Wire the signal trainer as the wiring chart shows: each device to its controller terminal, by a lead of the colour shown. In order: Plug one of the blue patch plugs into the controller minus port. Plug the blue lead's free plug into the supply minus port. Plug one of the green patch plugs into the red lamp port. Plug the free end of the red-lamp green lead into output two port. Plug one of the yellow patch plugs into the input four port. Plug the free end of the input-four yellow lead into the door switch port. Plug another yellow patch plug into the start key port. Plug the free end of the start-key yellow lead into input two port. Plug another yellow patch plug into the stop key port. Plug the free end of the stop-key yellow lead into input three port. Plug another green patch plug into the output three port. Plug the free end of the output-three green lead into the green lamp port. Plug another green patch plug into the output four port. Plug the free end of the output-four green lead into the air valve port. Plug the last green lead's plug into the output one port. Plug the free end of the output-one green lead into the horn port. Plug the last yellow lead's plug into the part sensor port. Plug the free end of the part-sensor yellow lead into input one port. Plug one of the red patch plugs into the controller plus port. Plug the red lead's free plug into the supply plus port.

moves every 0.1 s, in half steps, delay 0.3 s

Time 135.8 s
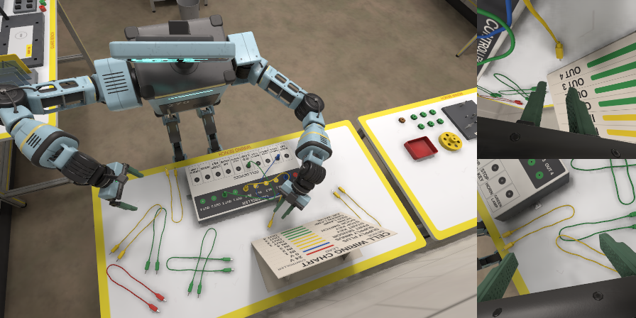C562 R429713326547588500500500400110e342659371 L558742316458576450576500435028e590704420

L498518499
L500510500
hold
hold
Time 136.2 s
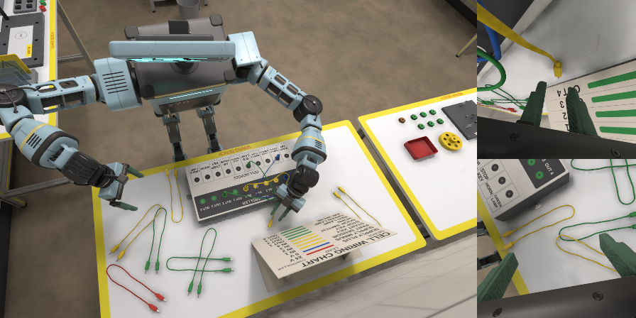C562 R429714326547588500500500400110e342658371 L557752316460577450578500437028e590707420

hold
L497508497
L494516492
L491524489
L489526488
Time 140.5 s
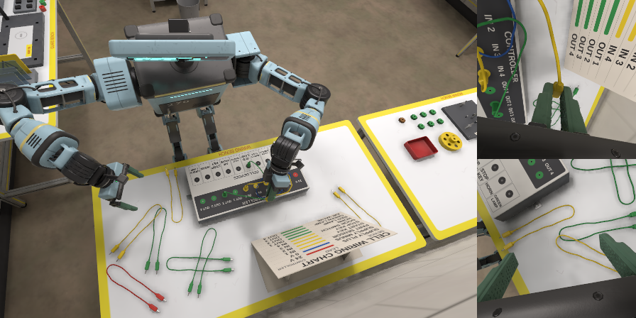C562 R429714326547588500500500400110e342658371 L545719325490589455513457411012e589685415

L487486513496522473500
L487490515498524474500
L487492513497524476500
L489494513495522475500
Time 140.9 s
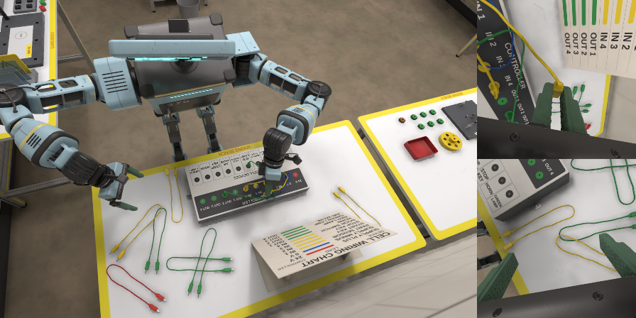C562 R429714326547588500500500400110e342658371 L543714329499588453489453412012e589681415

L487498513495522475500
L488498511495522475500
L488500511496522473500
L486502510496522473500
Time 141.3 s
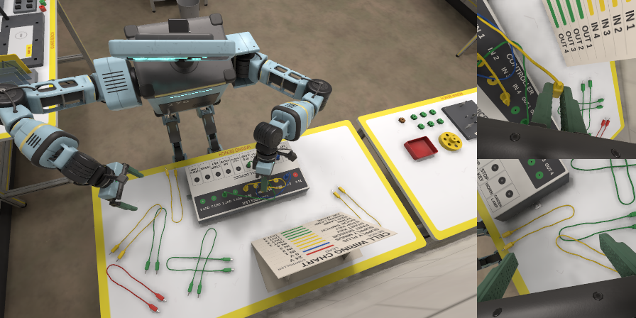C562 R429714326547588500500500400110e342658371 L540713332509586449462456419012e588678414

L486504510495522475500
L486504510497522476500
L488504511497522476500
L486504510495522475500e496486499
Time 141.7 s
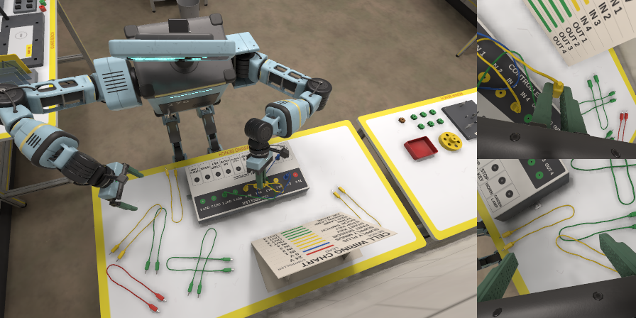C562 R429714326547588500500500400110e342658371 L537713334515582445443462427012e587677414

Re500504500 L486504510496522473500
L486504510496522473500
L486506512495522475500
L486500510495522475500
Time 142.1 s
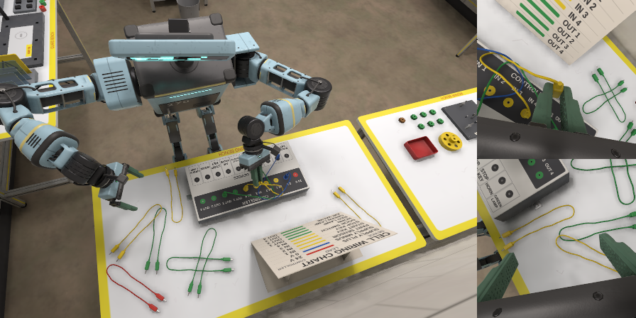C562 R429713325547588500500500400110e342658371 L534713337521576438424473441012e586675413

L486504510497520476500
L487502508498518480500
L492502506497516484500e497490501
L492502506498514487500
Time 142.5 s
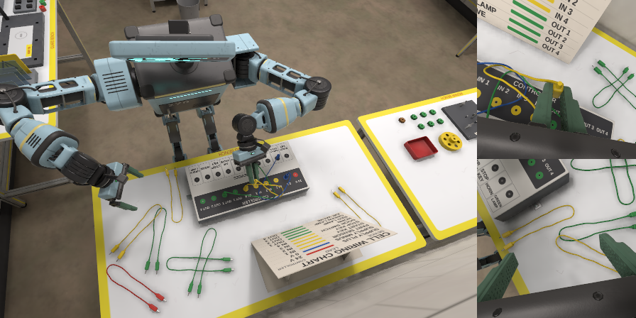C562 R429713326547588500500500400110e342658371 L531714339524570433412486454012e586675412

L494502504499510489500
L495500503498506493500
L497502501499502496500
hold
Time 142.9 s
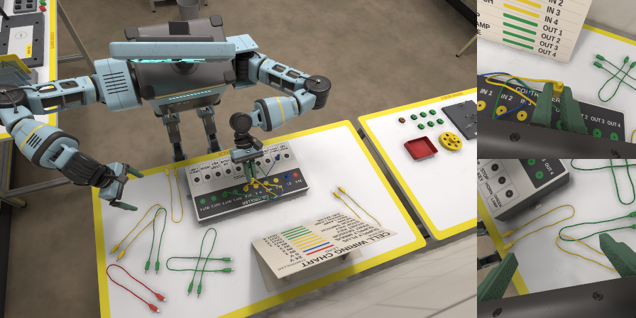C562 R429714326547588500500500400110e342659371 L529715340524566429406497465012e585673412

L500500500500500500500
hold
hold
B497504500
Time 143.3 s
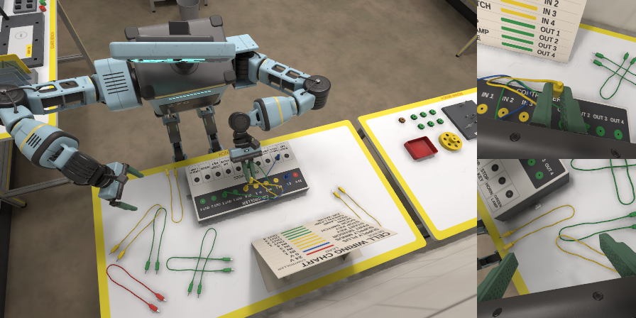C562 R429714326547588500500500400110e342659371 L528715341525564427405500468012e585673412

B492510500
B487516500
B482522500
B479527499
B476531499
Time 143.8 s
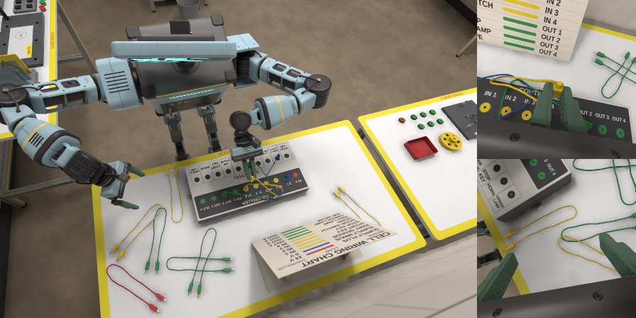C562 R431714328547588500500500400110e343659373 L530715343525564428405500468012e586673414

B474534499
B474534500
B475533500
B476531500
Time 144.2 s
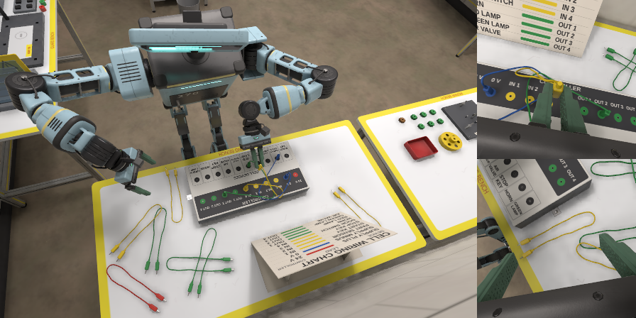C562 R439714341547588500500500400110e351659386 L538715356525564427405500468012e594673425

L499500497 B478527499
B482522499
B487517500
B493510500
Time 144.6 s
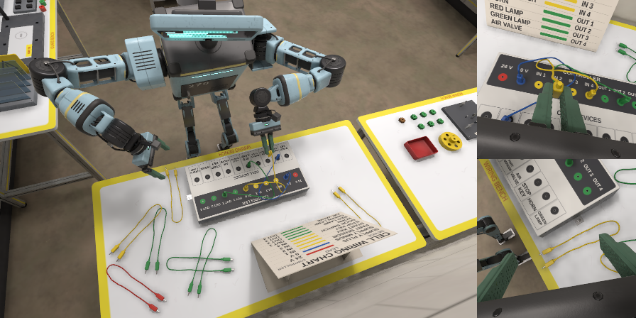C562 R451713358547588500500500400110e363659404 L550715373524564427405500468012e606673444

hold
hold
hold
hold
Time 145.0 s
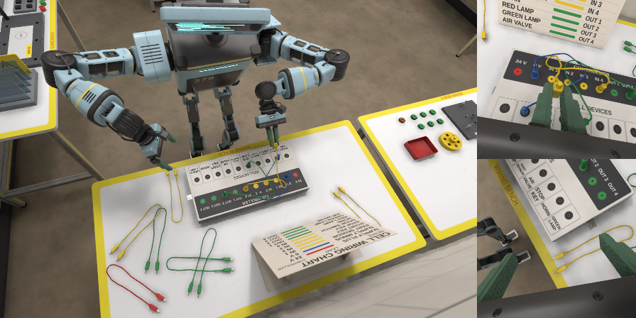C562 R454713363547588500500500400110e366659409 L553715378524564427405500468012e610673449

hold
hold
hold
Re500490500 L500502500
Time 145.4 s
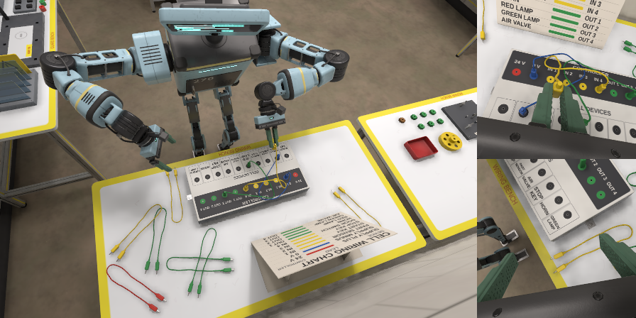C562 R454713363547588500500500400110e366659409 L553715378524564427405500468012e610673448

L499514504
L498528506
L499546510
L498550512
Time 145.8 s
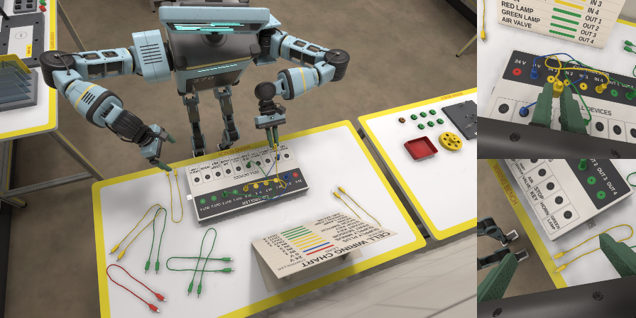C562 R454713363547588500500500400110e366658409 L553715378525564427405500468012e610672448

L498558512
L499562510
L500560506
L499554502
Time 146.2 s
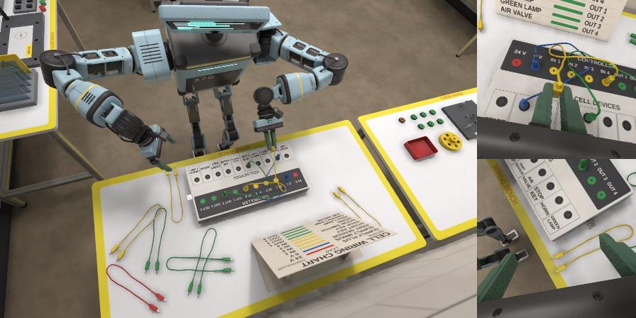C562 R454714363547588500500500400110e367658409 L552725380524564427405500468012e610677448

L500546500
L501536498
L503524499
L502514501
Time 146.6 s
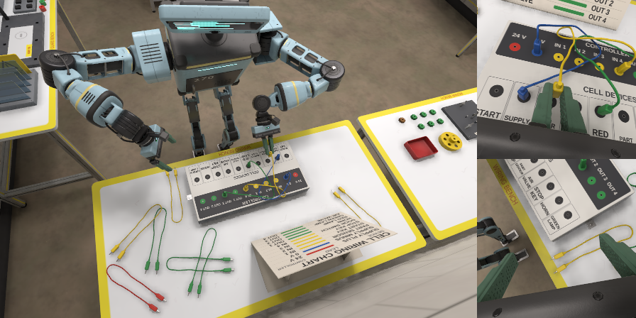C562 R454714363547588500500500400110e366658409 L552738381524564427405500468012e610684447

hold
L500502500
hold
hold
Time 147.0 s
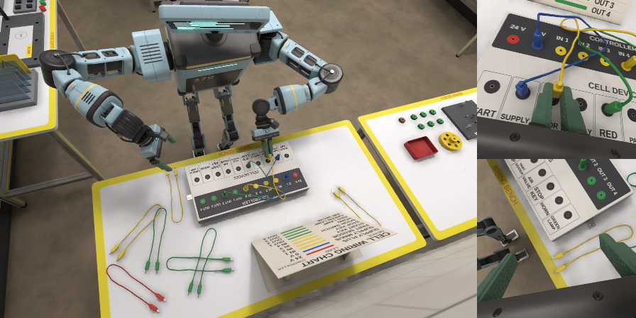C562 R454714363547588500500500400110e366658409 L553743381524564427405500468012e610688446

L500502500
L500506500
L500508500
L500508500
L500506500e497496497
L500506500
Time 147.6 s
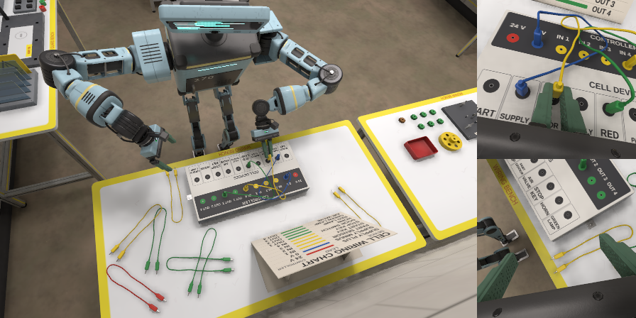C562 R454714363547588500500500400110e366658409 L553744381524564427405500468012e610689446

L500504500
L500506500
L501506498
L501506498
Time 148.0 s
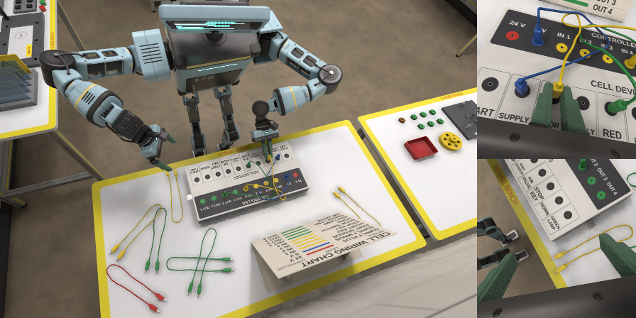C562 R454714363547588500500500400110e366658409 L553745381524564427405500468012e609689446

hold
hold
L501508498
L501512498
L501514498
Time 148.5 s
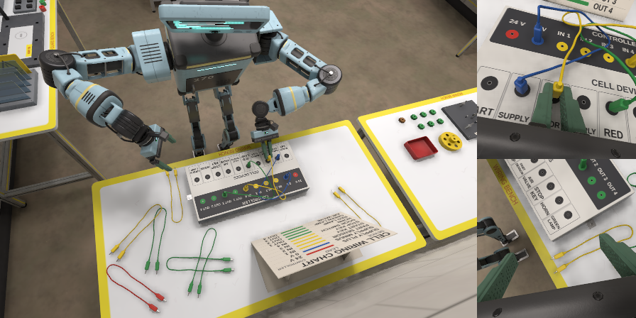C562 R454714363547588500500500400110e366658409 L553746381524564427405500468012e609689446

L501516498
L501520498
L501522498
L501520498
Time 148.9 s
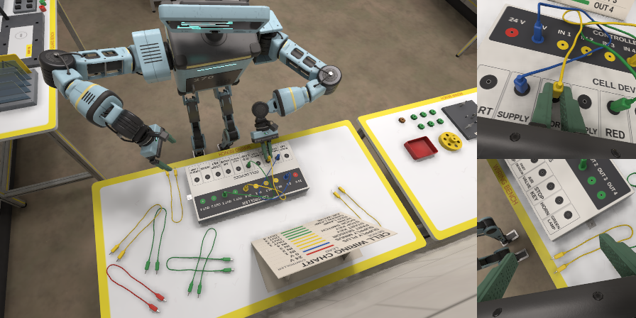C562 R454713363547588500500500400110e366658409 L552747381525564427405500468012e609690446

L501522498
L501524498
hold
hold
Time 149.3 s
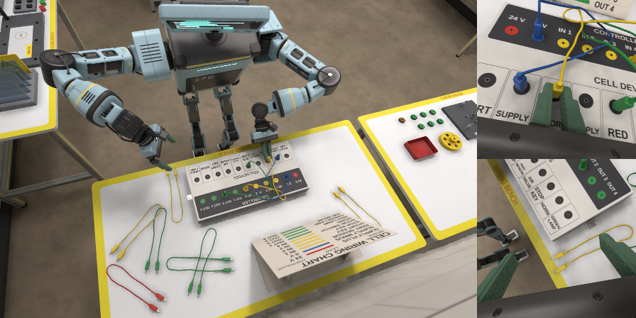C562 R454713363547588500500500400110e366657409 L552748381525563426405500468012e609691445

L501514498
L501504498506500502516
hold
hold
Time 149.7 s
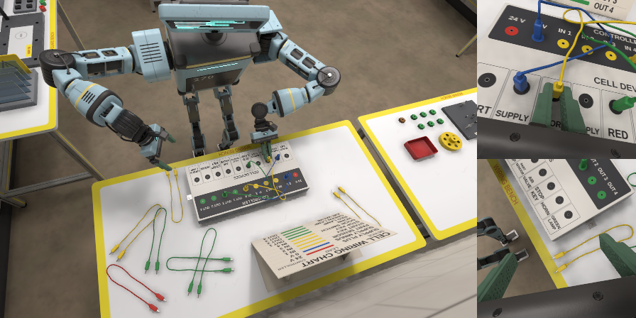C562 R453713363547588500500500400110e367658409 L552748381525562426405500468012e609691445

L497498501500502500500
hold
hold
hold
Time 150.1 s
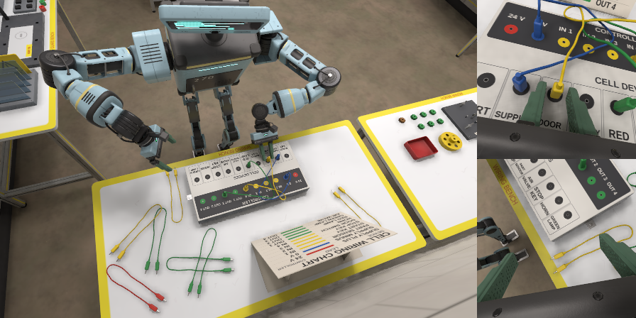C562 R454714363547588500500500400110e366658409 L553749381525564427405500468028e609691445

L498494506
L498484512
L494474519
L491466527
L498458533504496506500
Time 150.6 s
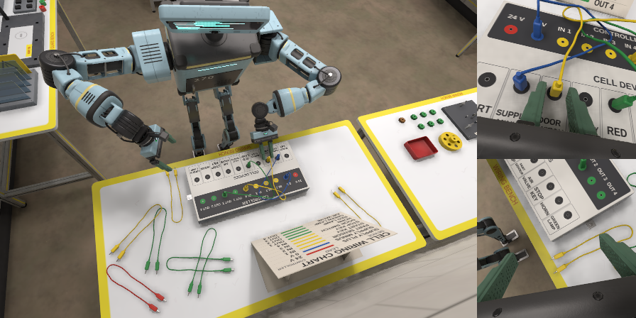C562 R454713363547588500500500400110e366658409 L552747382524564427405500469028e609691445

L509454537510492509500
L522456536514488515500
L531462533519486521500
L537466529520486523500
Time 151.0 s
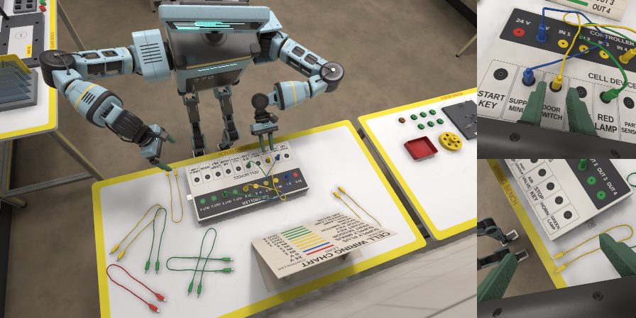C562 R454714363547588500500500400110e366658409 L551739388524566429406498467028e610687447

L538466525520484523500
L538466525522484524500
L540468527522484524500e524478556
L541474528520484523500
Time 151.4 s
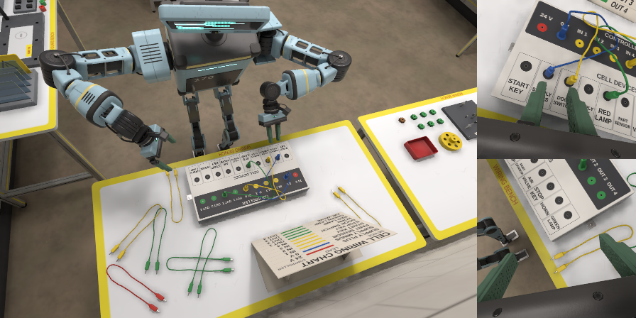C562 R454714363547588500500500400110e366658409 L559731395519578441411490457028e617681457

L543480530520484523500
L548486534522484522500
L550490535522484522500
L549494537522484524500
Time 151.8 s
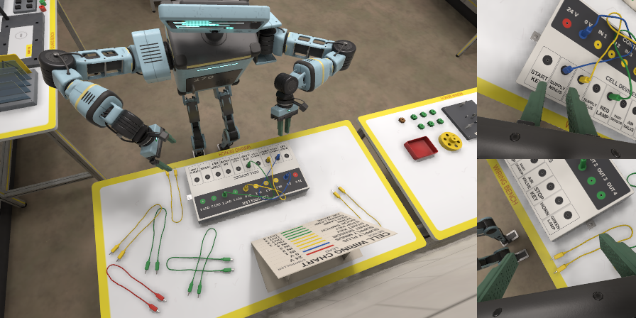C562 R454713363547588500500500400110e366657409 L567724401511589456419482444028e623677470

L553496538520484523500
L554498540520484523500
L554500540522484524500
L553500538522484522500
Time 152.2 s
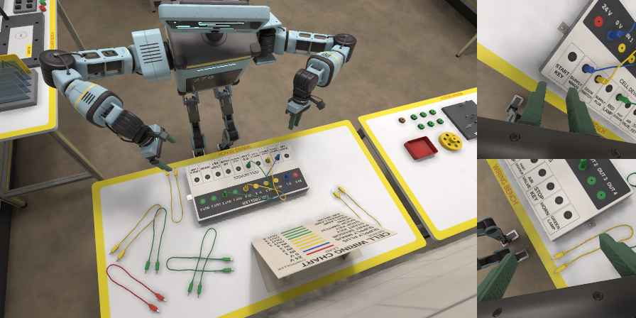C562 R454714363547588500500500400110e366657409 L578722409499596472430479432028e627678482

L553500538520484521500
L554500540520484523500
L556502541522484524500
L555500539522484522500
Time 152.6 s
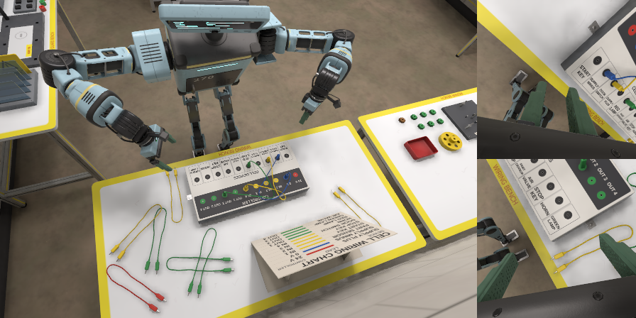C562 R454714363547588500500500400110e366657409 L590722417484598487443480421028e628681494

L555498537520484521500
L555498537520484523500
L554500536520486523500
L548500532519486521500
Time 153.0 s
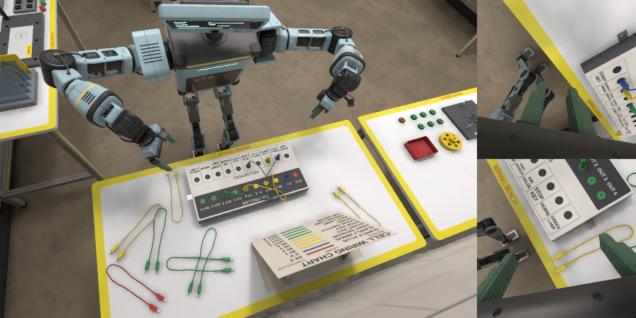C562 R454714363547588500500500400110e366657409 L602722426468595499456484412028e629683501

L543500530518488516500
L538498525515490513500
L529498520513492513500e501494498
L522498516510494509500
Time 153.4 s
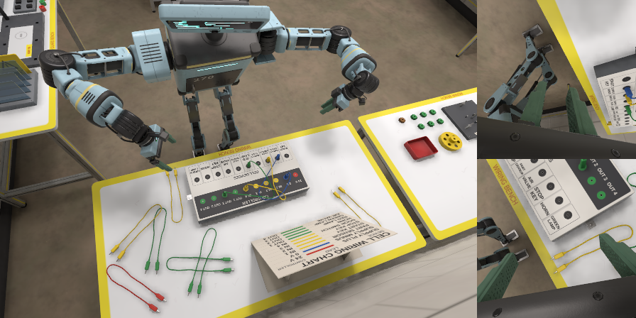C562 R454714363547588500500500400110e366657409 L614722433452588507469491405028e629684505

L515498511506496506500
L508502507
L504500501
L500500500500500500500
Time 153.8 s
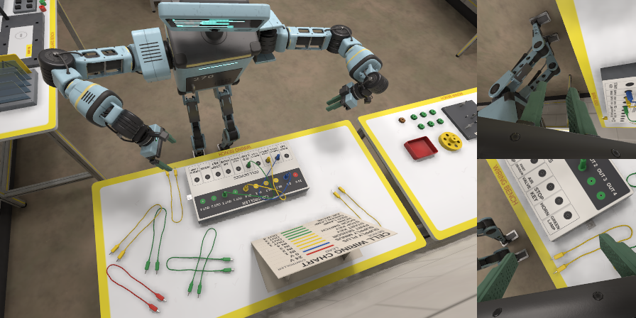C562 R454713363547588500500500400110e367656409 L620721437445582512474497403028e629684505

hold
L500500500
B500502498
B501505494
B502509489
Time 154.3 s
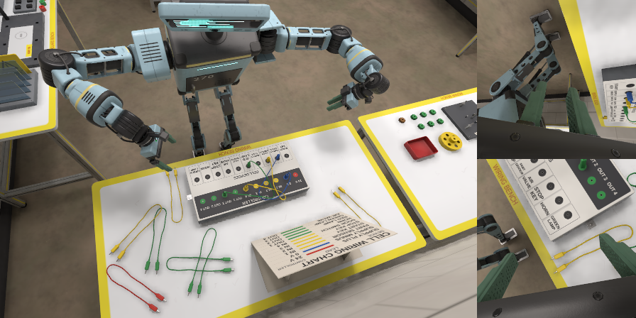C562 R454714363547588500500500400110e367657409 L620721438444582512475497403028e629684505

B503514485
B503518481
B504521477
B505524473
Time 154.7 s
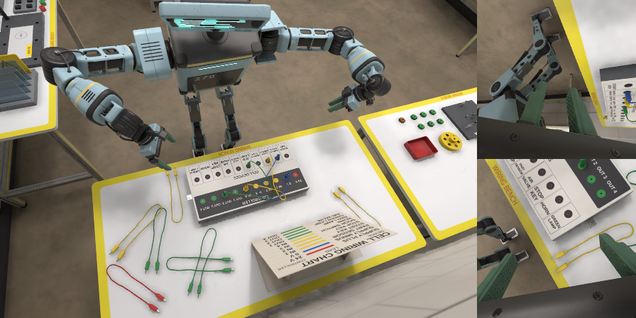C562 R453714364547588499497500400110e367657411 L622721435444582513473497404028e631684502

B505527470
B505529467
B506531464
B507534462
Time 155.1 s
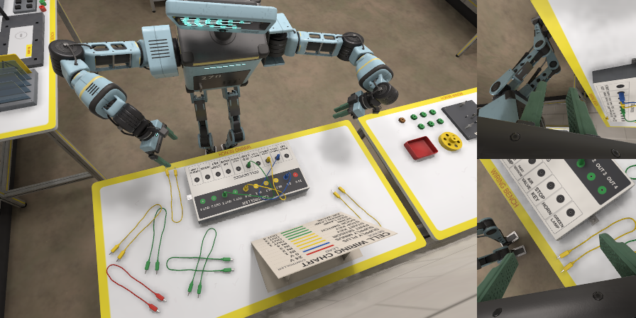C562 R453714368547588495489500401110e372657423 L627721424446582518465497407028e643684490

B508536461
B508537459
B508537458
B507537457
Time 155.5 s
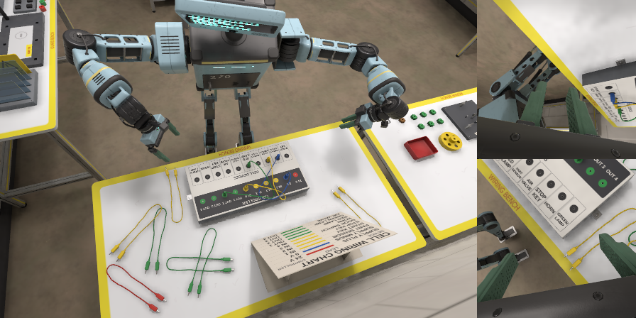C562 R453714373546588490479500402110e377657434 L632721411448582524456497410028e652684477

B507538457
B508538458
B508537459
B507535460
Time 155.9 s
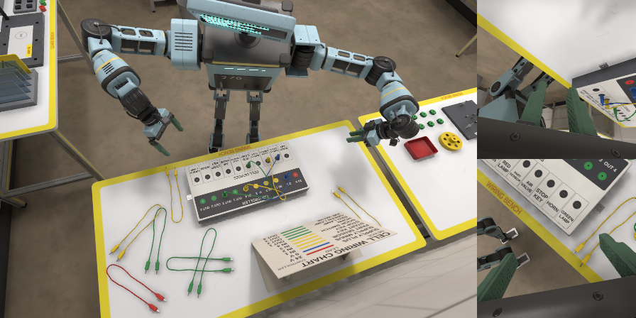C562 R454714378544588484467500406110e386657449 L637721394451582530444497417028e665684457

B507533462
B507532464
B506530466
B505527470
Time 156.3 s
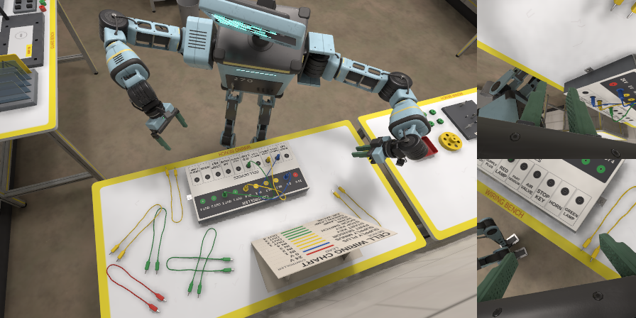C562 R456714384542588479455500411110e398657463 L639721376455582536434497425028e675684435

B504524474
B504521477
B503517480
B503513484
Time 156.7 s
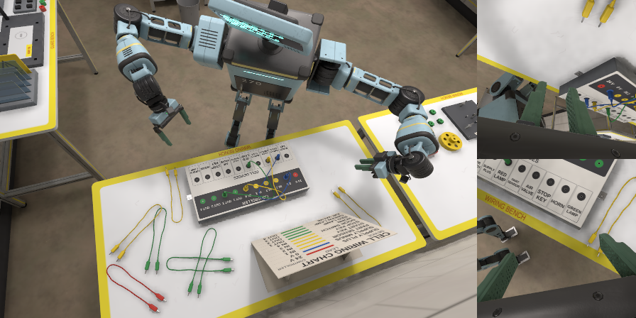C562 R458713388540588475447500415110e408657473 L640721362459582540427497431028e681684417

B502510489
B501506493
hold
hold
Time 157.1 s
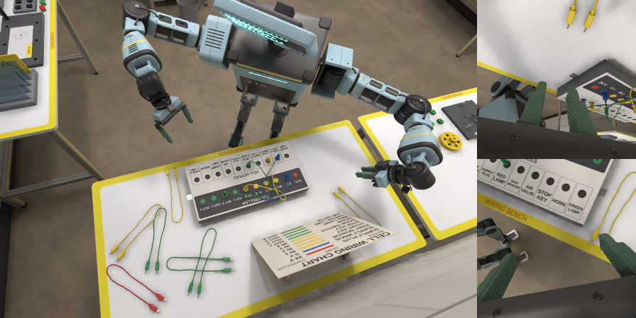C562 R459714390538588473442500419110e415657479 L639721354461582543423497436028e684684404

hold
hold
hold
L503510497502498501500
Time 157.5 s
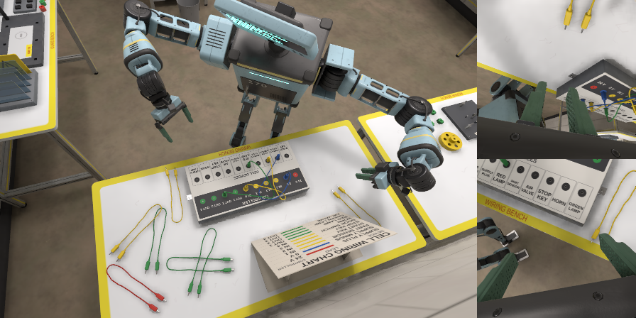C562 R459714391538588472441500419110e416657479 L638721354462582543423497436028e684684403

L504522495503498503500
L505534491505498504500
L506542487507496504500
L507552485511494506500
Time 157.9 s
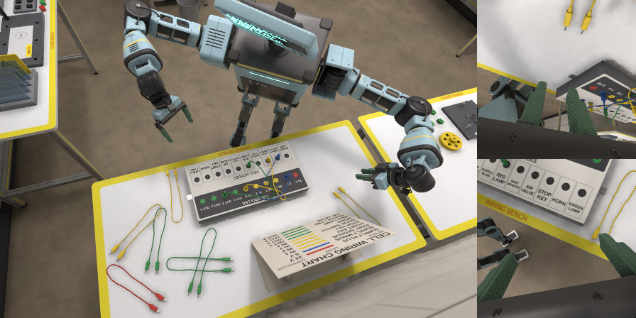C562 R459714391538588472441500419110e416657479 L639722353461581543424497436028e684684403

L509558486511494506500
L511564487510494507500
L509566486508494507500
L506562489505496504500
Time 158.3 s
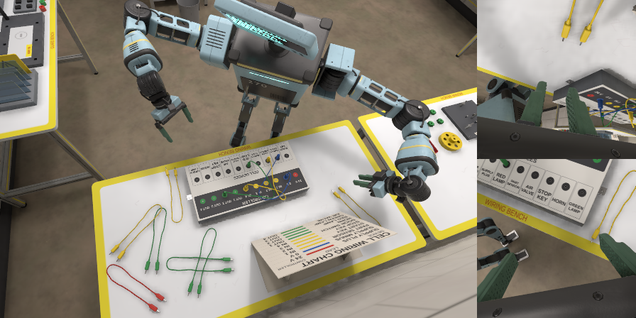C562 R459714391538588472441500419110e416657479 L640733351456577547426499433028e682686400

L502554494502498501500
L501544498
L501534498
L500524500500500500500
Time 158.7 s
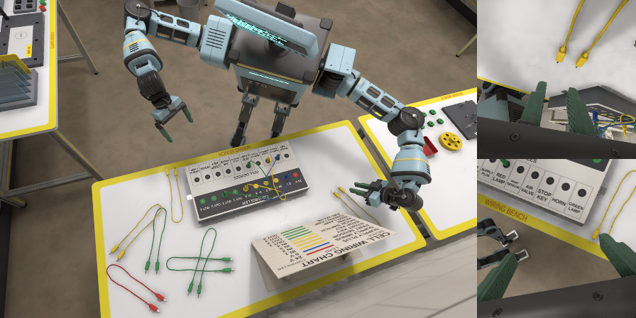C562 R459714391538588472441500419110e416657479 L642746348452572550428500430028e679691396

L502516501
hold
L500502500
hold
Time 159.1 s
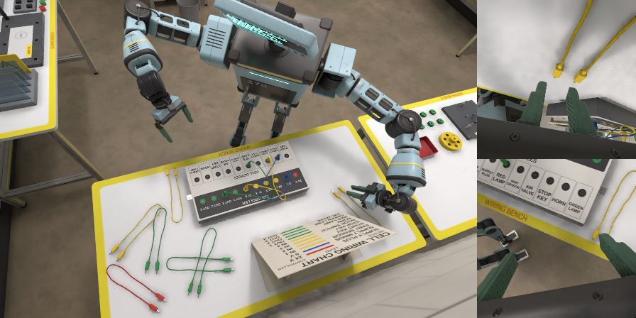C562 R459714391538588472441500419110e416657479 L642753348452572550428500430028e677693395

hold
L497508503500498500500
L494516506
L493522510
L490524512500498500500
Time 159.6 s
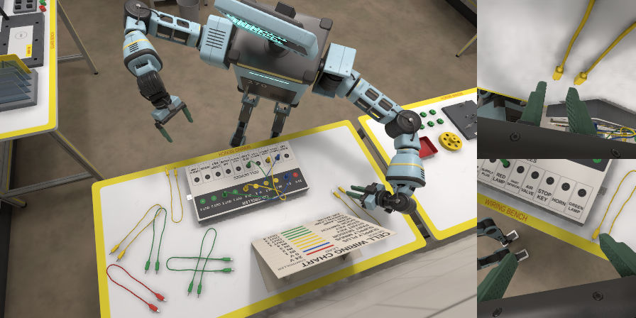C562 R459714391538588472441500419110e416657479 L642754348452572550428500430028e677693395

L488522511e501498503
L491520510
L491516508
L493516508
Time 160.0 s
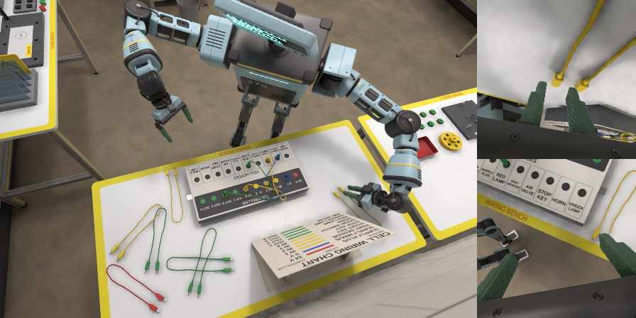C562 R459714391538588472441500419110e416657479 L640758350451572549429500429028e678694396

L494508506
L497504503
hold
L500502500
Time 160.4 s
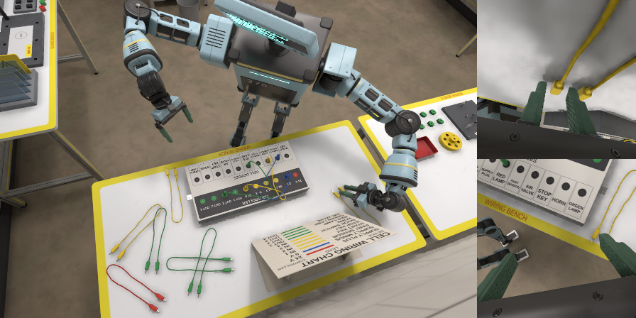C562 R459714391538588473441500419110e416656479 L638762352451572549429500429028e678695396

L500500500500500500472
hold
hold
hold
hold
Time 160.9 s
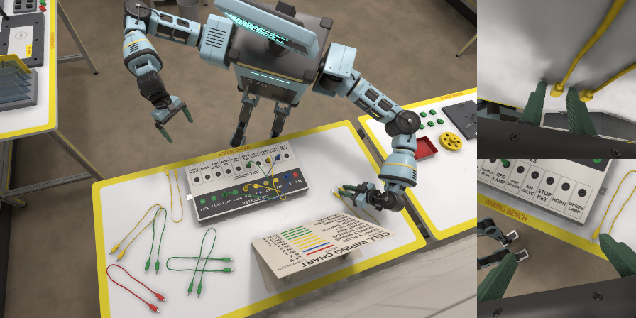C562 R459714391538588472441500419110e416656479 L638763352451572549429500429027e678695396

hold
Re499512502 L500486500e506504506
L500470500
L499456502
L497444501
